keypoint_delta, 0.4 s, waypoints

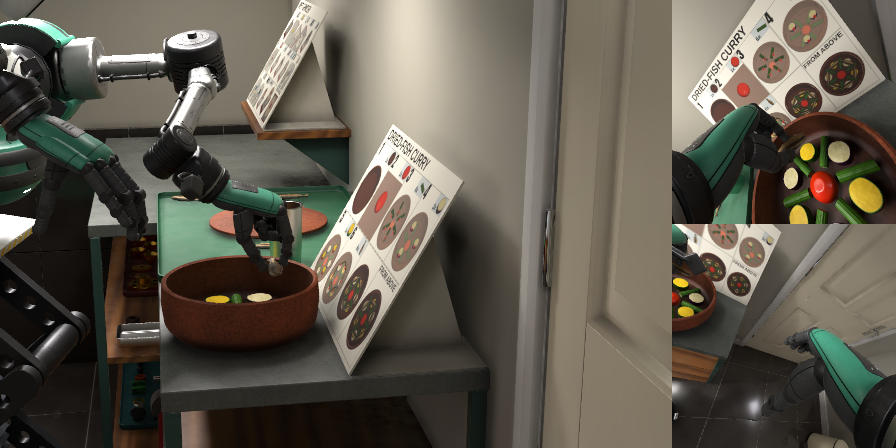R -289 335 1197, 1 100 0, 100 -1 -9, 96, tips 15 -12 123, 21 106 124, 4 106 125, -13 107 122, -28 104 102. L -95 477 1511, 19 97 11, -96 21 -16, 6, tips 16 -32 125, 16 -62 126, 7 -45 62, -10 -43 56, -22 -42 51. Base. Camera 582, 0 27 96, 100 0 0

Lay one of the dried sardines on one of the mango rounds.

R500500500t500500500i500500500r500500500 L506511502506499500494501497t501490497i501509497m500500500r500501500l501500501 B500500500
